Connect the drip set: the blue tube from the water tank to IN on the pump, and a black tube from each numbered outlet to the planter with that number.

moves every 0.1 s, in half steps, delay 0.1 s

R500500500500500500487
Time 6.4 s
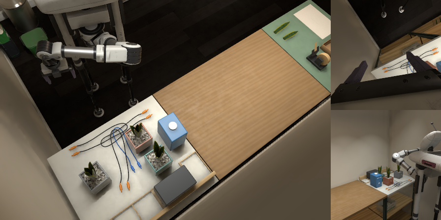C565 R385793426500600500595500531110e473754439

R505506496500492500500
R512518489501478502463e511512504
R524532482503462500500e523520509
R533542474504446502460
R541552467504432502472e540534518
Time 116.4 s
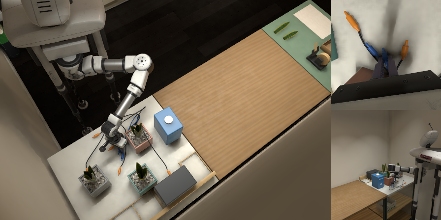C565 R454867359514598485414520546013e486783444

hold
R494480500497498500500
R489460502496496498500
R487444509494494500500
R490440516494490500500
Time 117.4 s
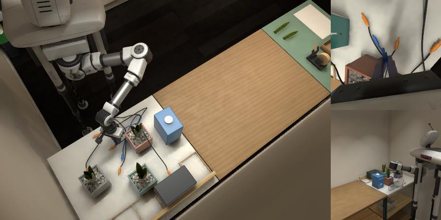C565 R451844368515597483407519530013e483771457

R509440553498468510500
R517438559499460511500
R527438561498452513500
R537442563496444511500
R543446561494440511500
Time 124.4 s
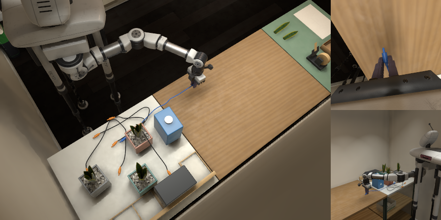C565 R558853455497599489558493419013e475792492

R514498509506498492500
R528494520511498485500
R538490528514498480500
R541488528517498477500
R541488528519498476500
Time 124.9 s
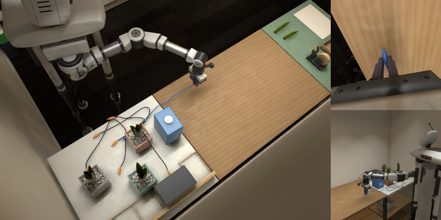C565 R565851459510600499558493419013e474790492

R542488530516498476500
R540490531516498476500
R542488530516498476500
R541488528519498476500
R541488528519498476500
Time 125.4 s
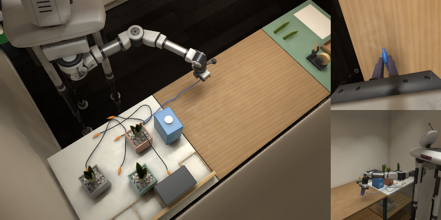C565 R574849466528595512558493419013e474787493

R538488525517498477500
R532490525514500480500
R520492514508500488500
hold
hold
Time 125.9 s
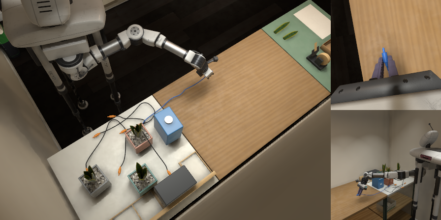C565 R581846471542588522558493419013e474785493

hold
hold
hold
hold
hold
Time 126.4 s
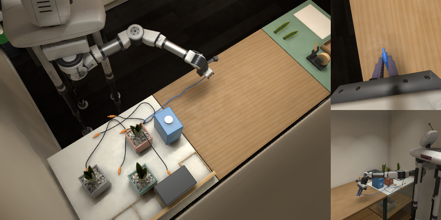C565 R581846471542588522558493419013e474785493

hold
Re498526507
Re498546510
Re499560508
Re501560504
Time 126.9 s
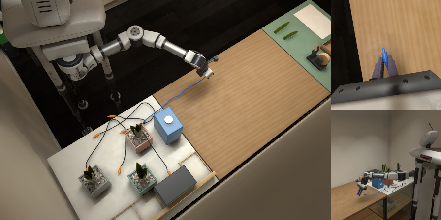C565 R581846471542588522558493419013e474793494

hold
R501502502
R500500500502500499500
R496484498505504496500
R490462495508508491500
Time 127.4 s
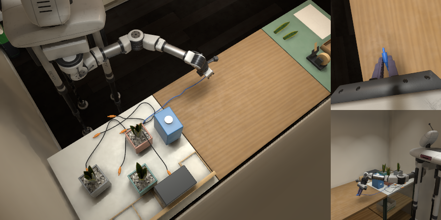C565 R581846471542588523558493419013e473797495

R484438490509514486500
R480424486512518484500
R477414483513520481500
R476412481513520481500
R473414481513518481500
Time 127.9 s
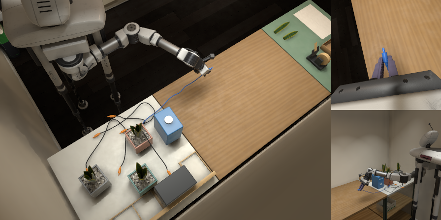C565 R577829468557579524545494411013e466788504

R470414478511518480500
R467414478510518481500
R502500499500500500500
hold
R499498498
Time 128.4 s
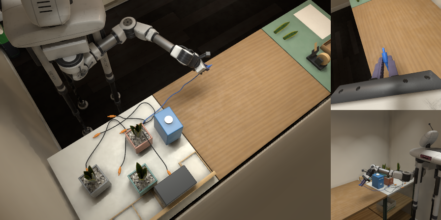C565 R574821465563574523539496408013e465786505

hold
hold
Re503514500
Re507546499
Re510574496
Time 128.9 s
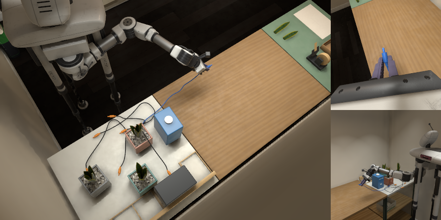C565 R574821466563574523539495408013e465789505

Re512586489
Re513586481
Re513584475
Re512580468
R500502500e512580463
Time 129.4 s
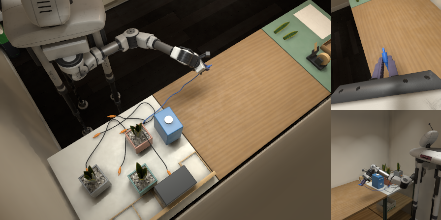C565 R574821466563574523539495408013e468810500

Re511572458
Re510568454
Re510562451
R500502500e507542465
Re502518485
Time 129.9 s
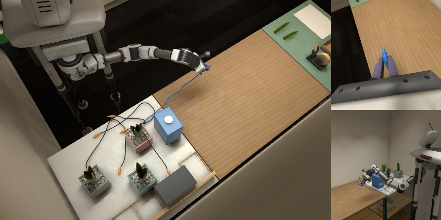C565 R574821466563574523539495408013e471826490

hold
hold
R493480492503502495500e496488514
R484460485506504489500e492474528
R476444481508504485500e489460539
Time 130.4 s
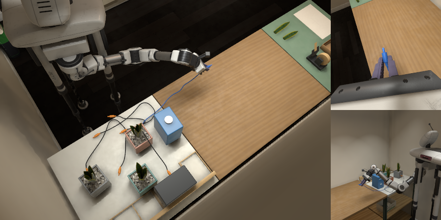C565 R573819465565572524539496408013e470824492

R472438480508506485500e485448547
R471434475508508482500e485440547
R468430472508508482500e483434547
R467430471508508482500e485436537
R466428474508508482500
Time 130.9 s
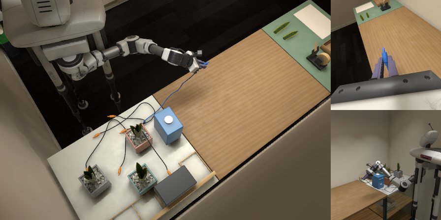C565 R566802459576560525533498406013e467809503

R468430472507510481500e494486511
R467430471507512481500e498500501
R464432471507512481500e498506501
R464432471507512481500e500498500
R464434471505514482500e500502500
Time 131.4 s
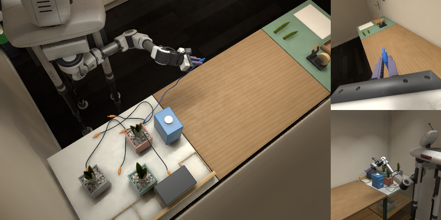C565 R556783451588543520523499403013e466807504

R462432469504516483500e502500499
R458436467504518483500e503508495
R457438466503520482500
R455440467501522483500e499506498
R455440470501522486500e498502501
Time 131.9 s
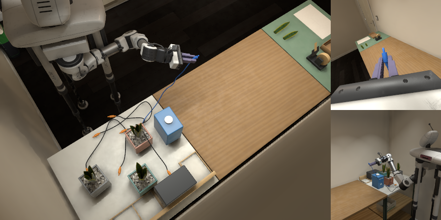C565 R547769443595530508509500400013e466808504

R455442473499522487500e498498501
R456446474501520489500e498494504
R456446474499520490500e500490503
R456446474499520490500e500486503
R458450476498518491500
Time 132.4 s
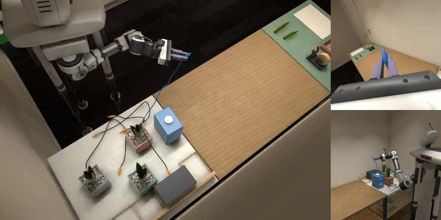C565 R535754437597520490490500400013e466807504

R460452479499516493500
R462454480499516493500
R463458482499516493500
R467464484498514494500
R471470485499512496500
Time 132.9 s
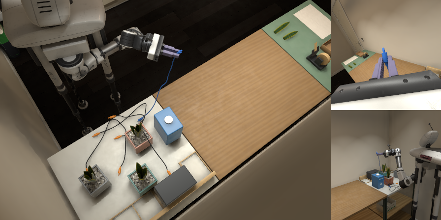C565 R525743431596514476476500403013e466803504

R484480490
R495492497
hold
hold
hold
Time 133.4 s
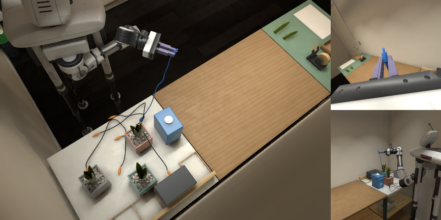C565 R522739430595512472472500404013e466801504

hold
R500500500500502500500
hold
hold
hold
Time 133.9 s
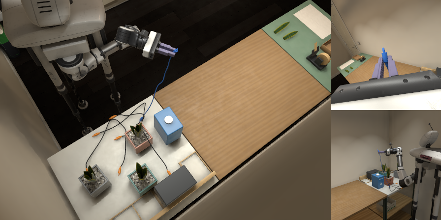C565 R522739430595512472471500404013e466802504

hold
hold
hold
hold
hold
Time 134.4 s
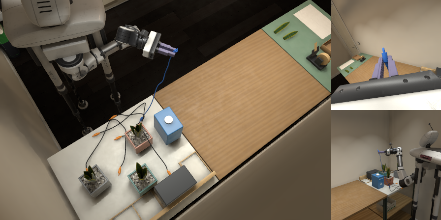C565 R522739430595512472471500404013e466802504

hold
hold
hold
R493488495
R486474491499500498500
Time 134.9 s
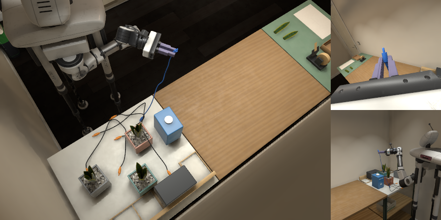C565 R522739430595512472471500404013e467801504

R481462485499502498500
R480460483500502497500
R480458483500502497500
R480458486
R481458485499502498500
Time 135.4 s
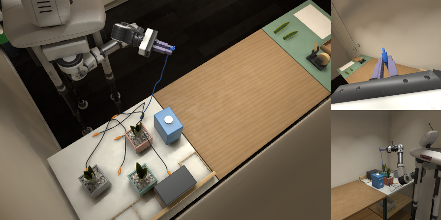C565 R518730426595511470470500405013e469792501

R481458485499502498500
R481458485499504498500
R483456486500504497500
R483454486
R483456486499502498500
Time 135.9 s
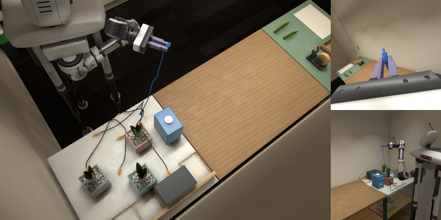C565 R513718422594509468468500405013e470782498

R483456486499502498500
R485456489497502497500
R484454488500502497500
R484456488500502497500
R485458489
